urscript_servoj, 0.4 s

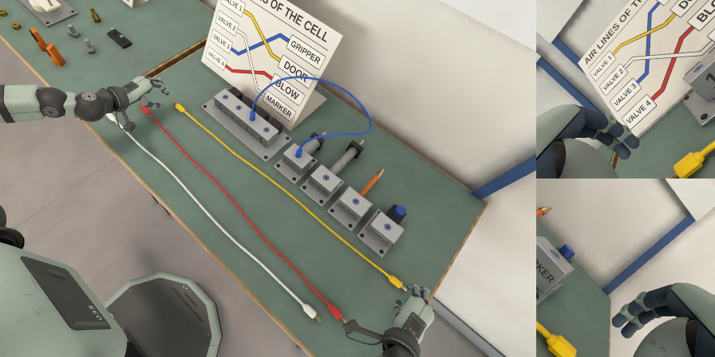R joints 128 86 35 101 3 13 -84, 571 -457 72, 55 2 -84, 84 -4 55, 31, tips 13 18 105, 20 61 105, 5 61 105, -8 33 55. L joints 97 87 68 120 9 37 -76, 542 369 69, 52 -2 -85, -85 -15 -51, 30, tips 13 -18 105, 20 -61 105, 6 -61 105, -8 -34 56. Torso joints 673. Base. Camera 292 -237 738, 37 26 -89, 68 -73 7
servoj([2.2300, 1.5071, 0.6132, 1.7587, 0.0491, 0.2292, -1.4693]) # right
rq_move(158) # right
set_thumb([0.013, 0.018, 0.105]) # right
set_index([0.020, 0.061, 0.105]) # right
set_middle([0.005, 0.061, 0.105]) # right
set_ring([-0.008, 0.033, 0.055]) # right
servoj([1.6905, 1.5101, 1.1920, 2.0905, 0.1560, 0.6416, -1.3323]) # left
rq_move(159) # left
set_thumb([0.013, -0.018, 0.105]) # left
set_index([0.020, -0.061, 0.105]) # left
set_middle([0.006, -0.061, 0.105]) # left
set_ring([-0.008, -0.034, 0.056]) # left
set_torso([0.673])
set_base([0.000, 0.000, 0.0000])

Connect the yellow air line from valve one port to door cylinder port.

servoj([2.2372, 1.3886, 0.6186, 1.6977, 0.1993, 0.2111, -1.3736]) # right
rq_move(159) # right
set_thumb([0.013, 0.018, 0.104]) # right
servoj([1.7508, 1.4119, 1.2291, 2.0140, 0.4291, 0.6116, -1.1977]) # left
set_thumb([0.013, -0.017, 0.105]) # left
set_middle([0.006, -0.062, 0.106]) # left
set_base([0.000, 0.000, -0.0001])
